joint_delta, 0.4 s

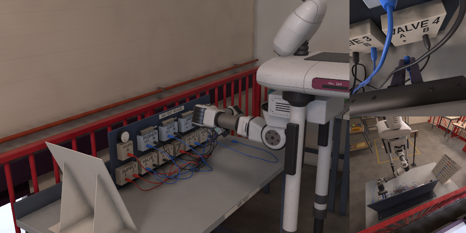R joints -1 93 104 91 128 79 -98, 788 -373 64, 64 0 -77, 1 -100 0, 12. Torso joints 651. Base. Camera -361 1349 824, 61 -74 -29, -78 -62 -4

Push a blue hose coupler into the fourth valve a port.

R500498501494502495503488 B500500500
